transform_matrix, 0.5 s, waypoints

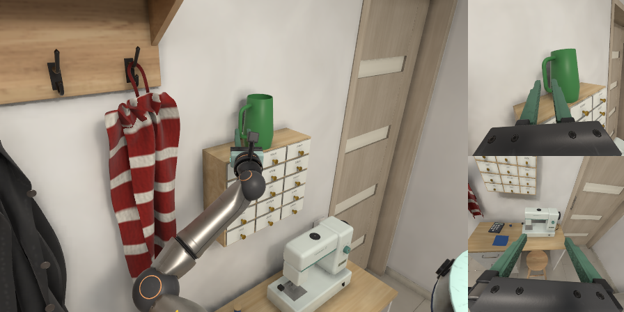R 394 -295 1316, 74 52 -43, 59 -81 4, 80. L 592 363 1548, 96 18 20, 19 -98 -1, 21. Camera -251 285 1846, 91 11 -40, 13 -99 2
right matrix: 0.328 0.588 0.739 0.394 0.282 -0.808 0.518 -0.295 0.902 0.039 -0.430 1.316; gripper: 0.080
left matrix: -0.192 0.186 0.964 0.592 -0.042 -0.983 0.181 0.363 0.981 -0.006 0.196 1.548; gripper: 0.021

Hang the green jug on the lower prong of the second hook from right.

right matrix: 0.328 0.588 0.739 0.394 0.282 -0.808 0.518 -0.295 0.902 0.039 -0.431 1.316
left matrix: -0.192 0.200 0.961 0.615 -0.045 -0.980 0.195 0.369 0.980 -0.006 0.197 1.546
